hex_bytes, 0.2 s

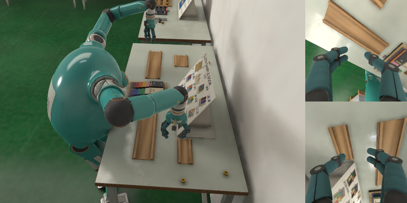R 108 853 790, -1 100 1, -99 -1 16, 52, tips 0 -34 145, 12 34 146, -12 34 146. L -8 770 1578, 0 100 -1, 44 0 -90, 40, tips 0 29 145, 12 -28 146, -12 -28 146. Base. Camera 1813, 1 64 77, 100 -1 0

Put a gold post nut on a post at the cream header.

9DE75D86281A801809A148008137FA800800800800800800800800800800800800AF9800800800800800800800800800800800800
